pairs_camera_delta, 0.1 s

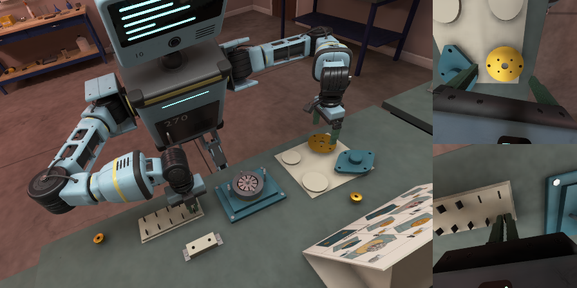R -75 206 757, 16 72 67, 91 -37 18, 8. L 390 -48 853, 16 73 67, -17 -64 75, 110. Base. Camera 676, -16 -73 -67

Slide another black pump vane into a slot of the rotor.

R: position x=+0 y=+0 z=+0 rotation rx=+0.0 ry=+0.0 rz=+0.0 grip=-8
